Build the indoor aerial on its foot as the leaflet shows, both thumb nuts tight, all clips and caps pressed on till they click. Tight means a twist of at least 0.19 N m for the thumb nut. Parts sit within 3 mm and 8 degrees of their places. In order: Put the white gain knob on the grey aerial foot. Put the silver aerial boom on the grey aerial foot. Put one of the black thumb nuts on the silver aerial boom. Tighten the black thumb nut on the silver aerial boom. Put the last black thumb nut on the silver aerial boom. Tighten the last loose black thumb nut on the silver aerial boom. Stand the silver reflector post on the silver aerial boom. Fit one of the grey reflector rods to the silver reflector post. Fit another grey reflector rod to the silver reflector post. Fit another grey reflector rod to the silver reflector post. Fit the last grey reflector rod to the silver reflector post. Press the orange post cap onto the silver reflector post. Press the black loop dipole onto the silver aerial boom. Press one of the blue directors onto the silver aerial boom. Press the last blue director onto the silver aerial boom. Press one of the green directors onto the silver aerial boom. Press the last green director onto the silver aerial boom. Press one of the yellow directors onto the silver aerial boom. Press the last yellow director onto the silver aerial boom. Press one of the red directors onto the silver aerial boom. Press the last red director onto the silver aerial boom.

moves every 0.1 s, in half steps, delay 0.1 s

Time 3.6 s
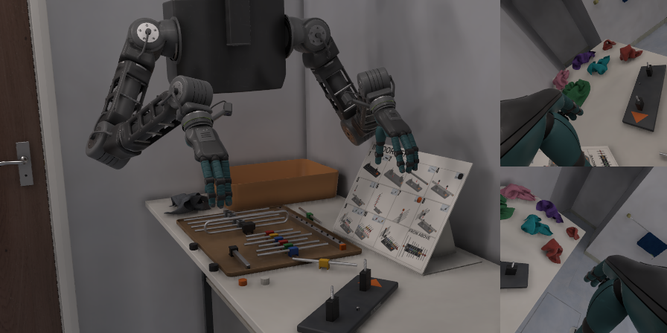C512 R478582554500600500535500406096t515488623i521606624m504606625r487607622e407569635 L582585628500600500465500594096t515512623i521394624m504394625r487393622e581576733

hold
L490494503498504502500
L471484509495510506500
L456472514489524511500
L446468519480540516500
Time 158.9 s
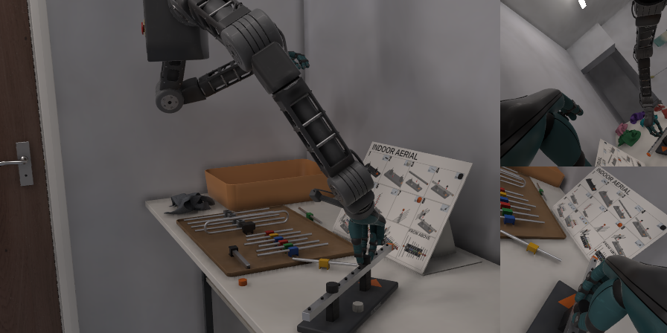C512 R559628583501600501572499569016t515531624i524559625m506564626r490540562e496506570 L530537744534571438466571562096t515512623i521394624m504394625r487393622e424551797

R498498498498562500500
R498500498498554500500r500500497
R498500496500540500500
R496500496500520500500m499488495r500501497
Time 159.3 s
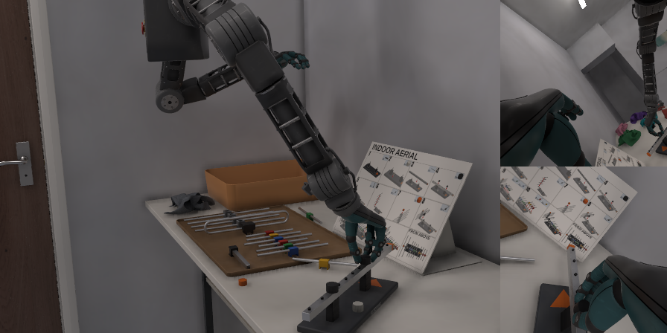C512 R559628583501600500590499543016t515531624i524559625m507564627r490540559e489505567 L530537745534571438466571562096t515512623i521394624m504394625r487393622e424551797

hold
hold
R498500496t501513496i499494498r500501499
R500498496498496500500t500506498i499497499m500494498
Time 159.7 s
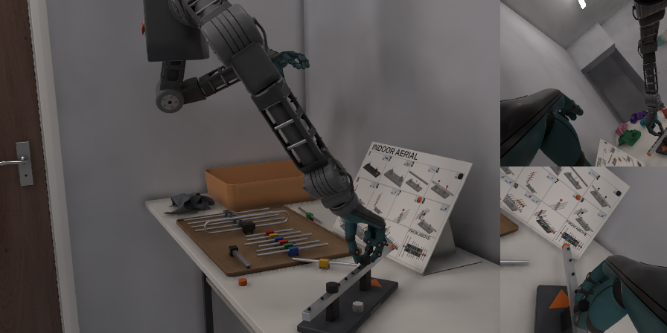C512 R559628583501600500591499541016t515531624i524559625m507564627r490542557e488505567 L530537745534571438466571562096t515512623i521394624m504394625r487393622e424551797

R502496496498492500500t500499500i500501500m500501500r500500501
R502494496500472500500t500498500i500503500m500503500r500499501
R502492496500452500500t500496500i500504500m500504500
R502492496500430500500t500490500i500511500m500509499r500499502
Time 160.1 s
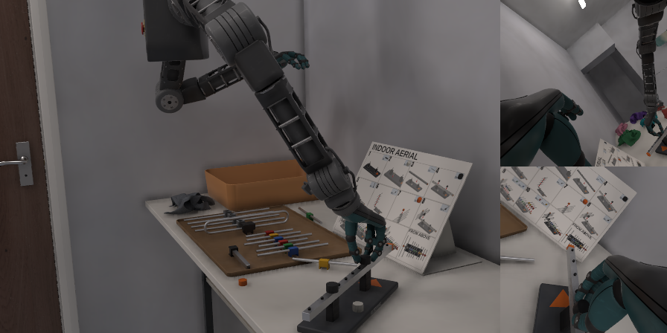C512 R559627582502600500578498562024t515527625i524564626m507568627r490541558e492504568 L530537744534571438466571562096t515512623i521394624m504394625r487393622e424551797

R498498500502412502500t500491500i500512500m500506499r500499505
R498502500502402502500t500496500i500507500m500503499r500499506
R500502500502400502500i500501500m500499500r500500505
R500504498500400502500m500499500r500500503
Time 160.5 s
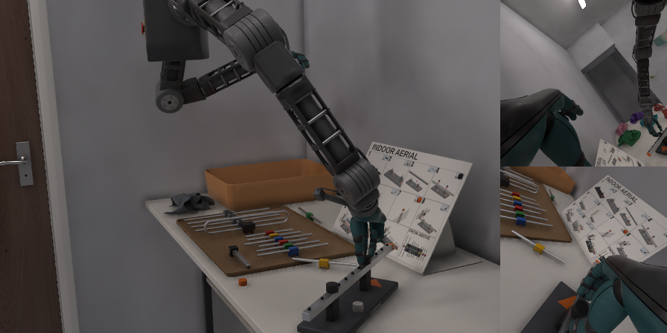C512 R559627582502600501528499596037t515521625i524573626m507573626r490540564e503510575 L530538744534571438466571562096t515512623i521394624m504394625r487393622e424551797

R502508500500402502500t500501500
R504506502502428500500r500500501
R502504504
R498502498500492502500
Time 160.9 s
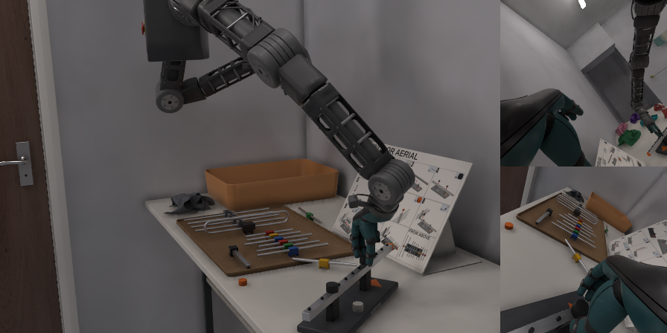C512 R559628582501600502479499598036t515522625i524572626m507572626r490540566e512518585 L530537745534571438466571562096t515512623i521394624m504394625r487393622e424551797

hold
R502500504500500500500
hold
R500500500
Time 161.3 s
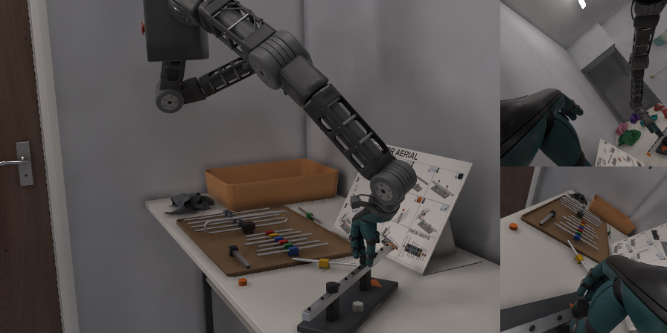C512 R559628582500600501479499598036t515522625i524572626m507572626r490540566e512518586 L530538744534571438466571562096t515512623i521394624m504394625r487393622e424551797

Rt500503500i500497500m500496500
R500500500500502500500t500506500i500494500m500494500
R500500500500504500500i500494500m500494500
R500500500500508500500t500505500i500494500m500494500
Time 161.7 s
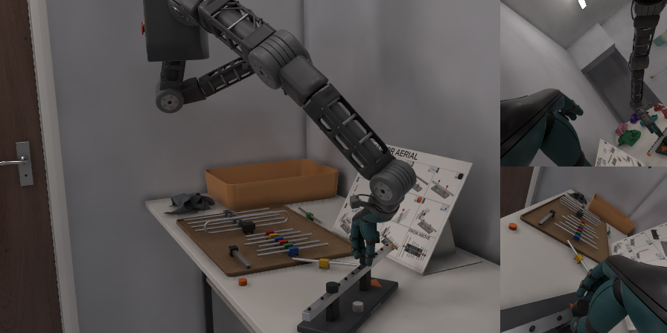C512 R559628582500600501481499598024t515527625i524566626m507566626r490540566e512518585 L530538744534571438466571562096t515512623i521394624m504394625r487393622e424551797

R500500500500510500500t500505500i500494500m500494500
R498500498500514500500t500505500i500494500m500494500
R498500500500520500500t500499500i500494500m500499499
R498502500498534500500t501504499i499498499m500496498
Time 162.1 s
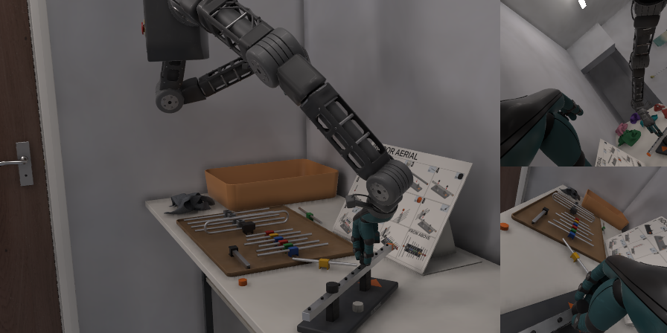C512 R559628583500600501494499600020t514528625i525560626m507564626r490540566e510516583 L530537744534571438466571562096t515512623i521394624m504394625r487393622e424551797

R498502498498550500500t502511497i499496498m499494497r500500499
R498500498500568500500t502517495i498495498m499491497r500500497
R498500500500582498500t502518494i498493497m499490496e454458454
R498500500498588498500t502517495r500500497
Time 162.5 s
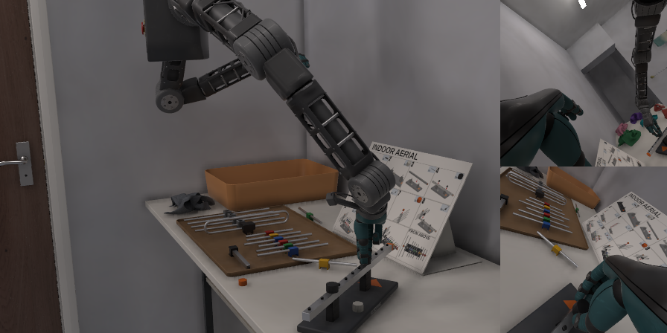C512 R559628582501600501543499590017t514530624i523561625m506563626r490540563e502510574 L530537744534571438466571562096t515512623i521394624m504394625r487393622e424551797

R500500500498590500500i499492497r500500497
R500498500500582500500
R500498500500568498500i499492498r500500497
R502500500498560498500
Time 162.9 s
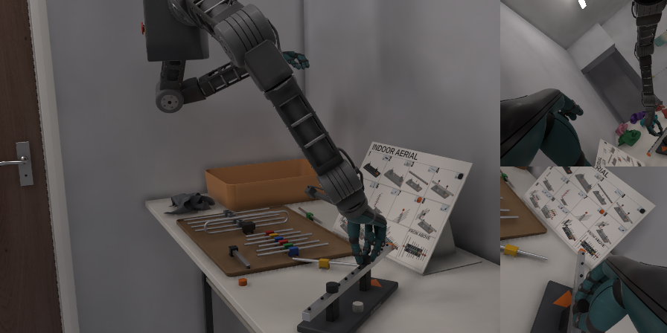C512 R559628582501600500581499558017t514530624i524560625m506563626r490540560e493505568 L530538744534571438466571562096t515512623i521394624m504394625r487393622e424551797

R500498500498544500500r500501497
hold
R500500498500504500500t502514496i498493498
Rt503516495i498492497r500501499
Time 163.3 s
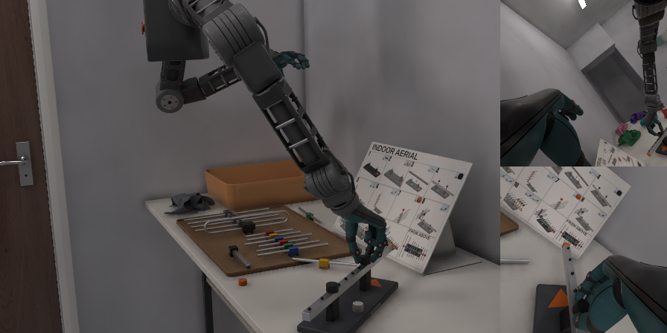C512 R559628582501600500591499541017t514530624i524561625m506563626r490541557e489505567 L530537744534571438466571562096t515512623i521394624m504394625r487393622e424551797

Rt502511497i499495498m500493497
R500498498500498500500t501505499i500497499m500496499
R498496498500496500500t499500500i500500501m500501500r500499501
R500494500500480500500t499498500i500502500m500502500
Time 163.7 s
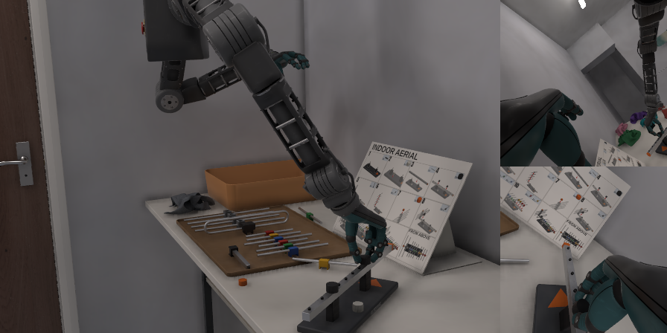C512 R559628582501600500590499544020t515529625i525563626m506565626r490541557e489504567 L530537744534571438466571562096t515512623i521394624m504394625r487393622e424551797

R500492500500456500500t499496500i500504500m500504500
R500494500502434500500t500491500i500510499m500508499r500500503
R498498500502418502500t500493500i499509500m500507500r500499505e536520521
R498500500500406502500t501497500i499505500m500503500r500499506
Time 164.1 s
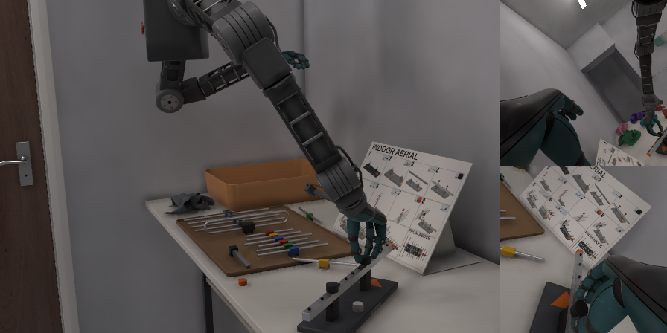C512 R559627582502600501564498577035t514522625i524571626m506572626r490541560e496505570 L530538744534571438466571562096t515512623i521394624m504394625r487393622e424551797

R498502498500402502500r500500505
R502502498502402500500
R502506500502402500500r500500502
R504508502502420502500
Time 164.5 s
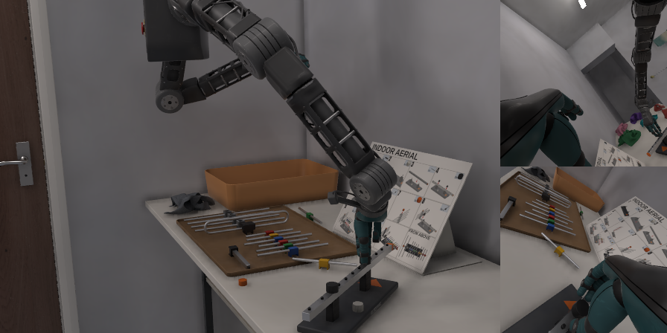C512 R559627582501600501498499600035t515522625i524572626m506572626r490540565e507515580 L530538744534571438466571562096t515512623i521394624m504394625r487393622e424552797

R502506502500456502500
hold
hold
R502500500
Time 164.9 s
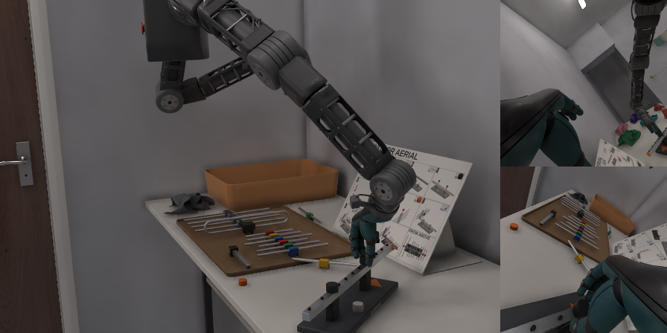C512 R559628582500600501479499598035t515522625i524572626m506572626r490540566e511518585 L530538744534571438466571562096t515512623i521394624m504394625r487393622e424551797

hold
hold
R500500500500502500500t500506500i500494500m500494500
R500498500500506500500
R500498500500508500500t500505500i500494500m500494500
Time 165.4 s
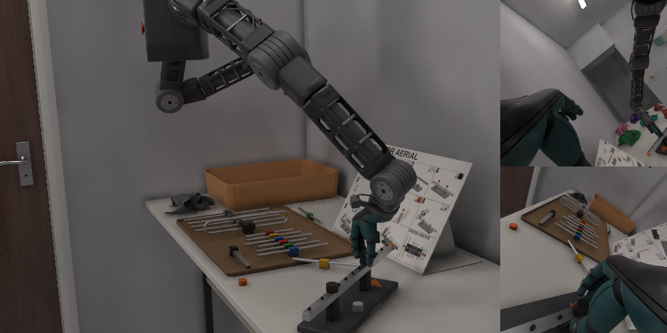C512 R559628582500600501480499598029t515525625i524569626m506569626r490540566e511518585 L530538744534571438466571562096t515512623i521394624m504394625r487393622e424552797

R500500500500510500500t500505500i500494500m500494500
R500500502500516500500t500505500i500494500m500496499
R500500500500524500500t500502500i500493500m500499499
R498500500500542500500t500504499i500497499m500497499
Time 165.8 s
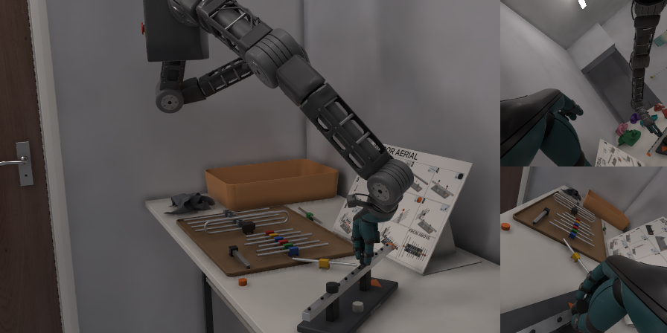C512 R559628582500600501490499599020t515529625i524562626m506564626r490540566e509516582 L530537744534571438466571562096t515512623i521394624m504394625r487393622e424552797

R498502500500560498500t501509497i499495498m500493498r500500499
R498502500498578498500t502516495i499494497m500492497r500500497
R498502500498590500500t503516495i498493497m500491496e450458453
R498500502500596500500t503516495i498492497r500500497
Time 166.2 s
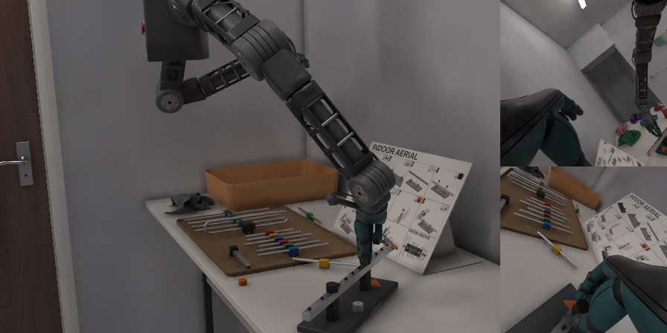C512 R559628582501600500536499593017t514530624i524561625m506563626r490540564e499509573 L530537744534571438466571562096t515512623i521394624m504394625r487393622e424551797

R498500502500594498500r500500497
R498500500498572498500r500500497
R500500500498546500500t504516495r500500497
R500500500500532500500
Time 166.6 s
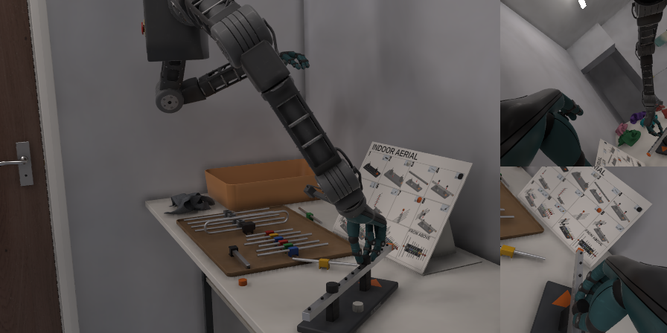C512 R559628582501600500582499558017t514531624i524561625m506563625r490540560e492505568 L530537744534571438466571562096t515512623i521394624m504394625r487393622e424551797

R500500500500528500500r500501498
R500500502500528500500
R502500502500528498500
R500500502500524498500r500501498
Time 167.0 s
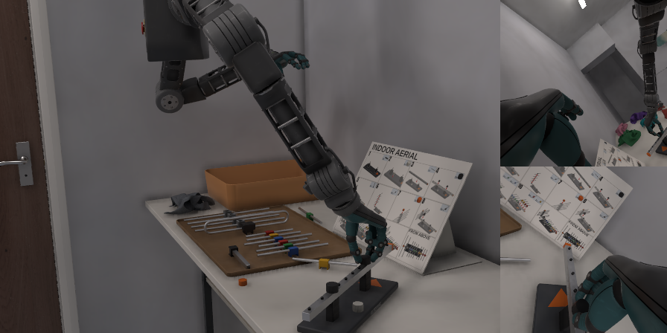C512 R559628582501600500593499537017t515530624i524561625m506563625r490541558e487506566 L530537744534571438466571562096t515512623i521394624m504394625r487393622e424551797

R500500500500514500500
R500500500
Rr499501499
hold
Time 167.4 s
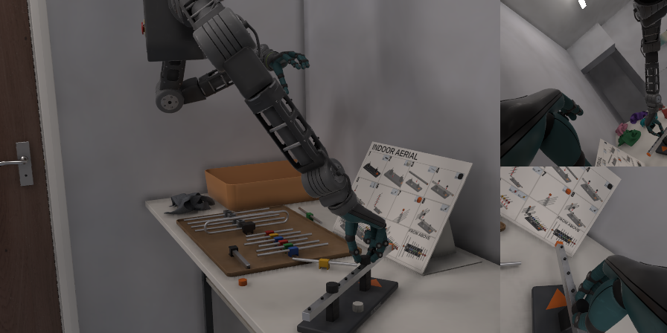C512 R559628582501600500595499531017t515531624i524561625m506563625r490542556e484507566 L530537744534571438466571562096t515512623i521394624m504394625r487393622e424551797

R500500500500498500500t502510498i499495499m500495498r500501500
R500498500500496500500t500502500i500499500m500499500r501499501
R500496502500492500500t500498500i500502500m500502500
R500496502500482500500t500497500i500504500m500504500r500499500
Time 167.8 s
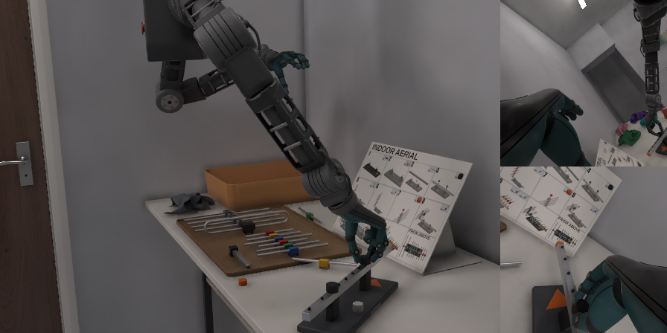C512 R559628582501600500594499533019t515529625i524562626m506564626r490542556e486506566 L530538744534571438466571562096t515512623i521394624m504394625r487393622e424551797

R500496500500472500500t500493500i500509500m500508500r500500501
R500496498500468500500t500493500i500508500m500508500r500499505
R498496498500468500500t500496500m500504500r500498506
R498498500502454500500r500499506
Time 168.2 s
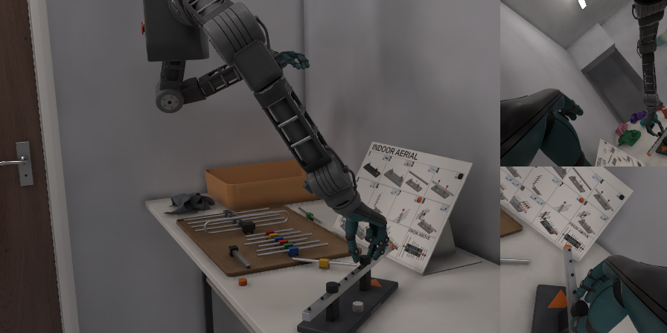C512 R559627582502600500585498553035t515522624i524571626m506573626r490540561e491504567 L530538744534571438466571562096t515512623i521394624m504394625r487393622e424551797

R498500500502424502500r500500505
R500500498500402502500
R500500498500394502500
R500502498502392502500r500500501
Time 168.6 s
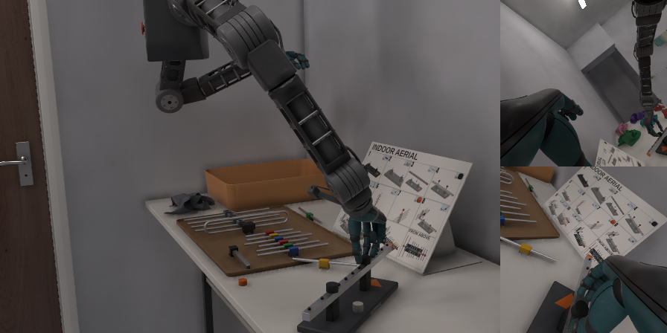C512 R559627582502600500545499589035t515522624i524572625m506572626r490540565e501509573 L530538744534571438466571562096t515512623i521394624m504394625r487393622e424551797

R502506500502392502500
R504506500502416500500
R504504502500458500500
R500502500500488500500
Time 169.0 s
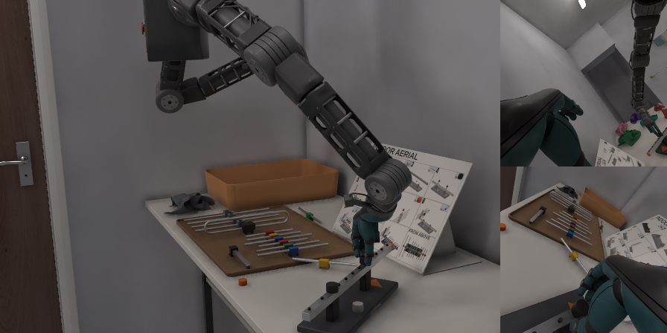C512 R560628582501600501480499598035t515522624i524572625m506572626r490540566e511518585 L530537745535571438466571562096t515512623i521394624m504394625r487393622e424551797

hold
hold
R500502502500504500500t500505500i500495500m500494500
R498504500500506500500
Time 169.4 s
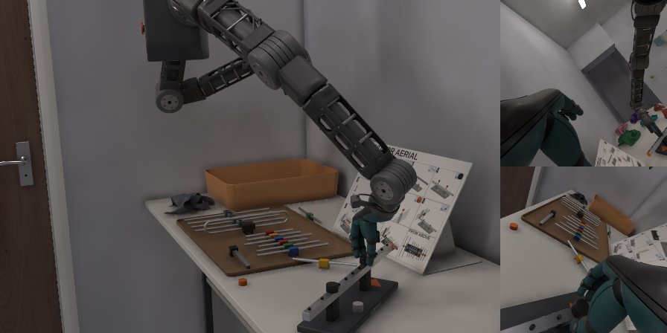C512 R559628582501600501479499598035t515522624i524572625m506572626r490540566e511518585 L530538744534571438466571562096t515512623i521394624m504394625r487393622e424551797

R498502498500508500500t500505500i500494500m500494500
R500500500500510500500t500505500i500494500m500494500
R500500500500516500500t500504500i500494500m500494500
R500500500500524500500t500504500i500494500m500499499
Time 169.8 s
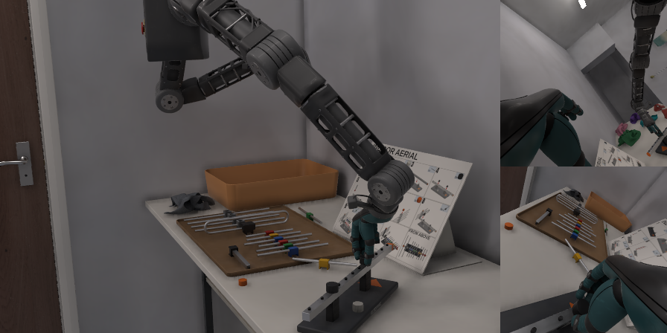C512 R559628582500600501485499599021t515528625i524564626m506565626r490540566e510517584 L530537744534571438466571562096t515512623i521394624m504394625r487393622e424551797

R500500500498542500500t500500499i500494500e479474468
R498500500498560500500t501505498i499498499m500495498
R498500500498578498500t502511497i499496498m500492498r500500498
R500500500498590498500t502516496i498495498m499490497r500500497
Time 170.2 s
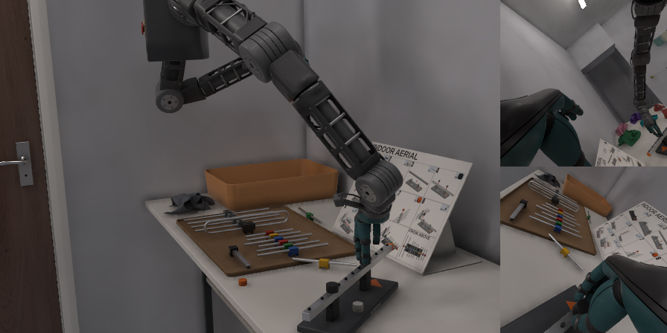C512 R559628582500600501520499598018t515529624i524560626m506564626r490540566e503511575 L530537744534571438466571562096t515512623i521394624m504394625r487393622e424551797

R500500500500598498500t502517496i499494498m499490497r500500497
R500500500500594498500t501515496m499489496r500500497
R500498500500570500500m500490496r500500497
R500500498500544500500r500500497
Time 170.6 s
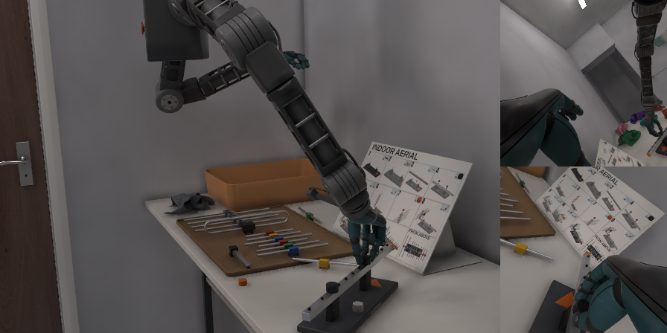C512 R559628583501600500576499565016t515531624i524560625m506564626r490540562e493505568 L530538744534571438466571562096t515512623i521394624m504394625r487393622e424551797

R502500498498530500500i498494498m500489496r500500497
R502500498498528500500
R502500498498528498500r500501498
R502500498500526498500t500513496i499495498m500491496r500501498
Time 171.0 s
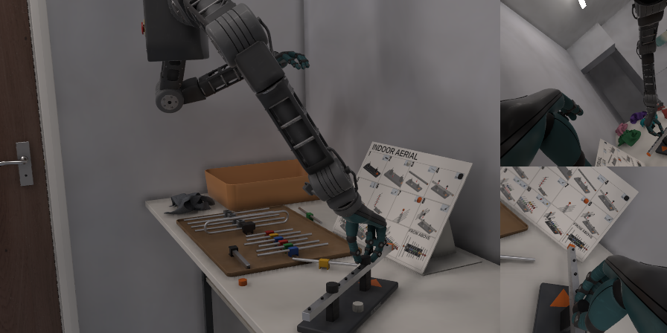C512 R559628583501600500589499545016t516531624i524560625m506563626r490540558e489505567 L530537744534571438466571562096t515512623i521394624m504394625r487393622e424551797

R500498498500524500500t499514496i499494498m500491496
R500498498500516500500t499513496i499495498r500501499
Rt499511497m500492497
Rt500512496m499490496r499501499
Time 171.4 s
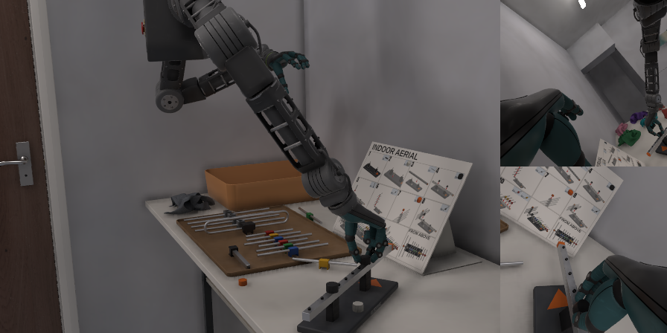C512 R559628583501600500595499531017t515531624i524560625m507564626r490542556e485507566 L530537745534571438466571562096t515512623i521394624m504394625r487393622e424551797

Rt500514496i499494498m499489496r499501499
Rt500511497i499495499m500492497r500501500
R502496498500498500500t500504499i500498499m500497499r501500500
R502496498500494500500t500499500i500501500m500501500r501499501
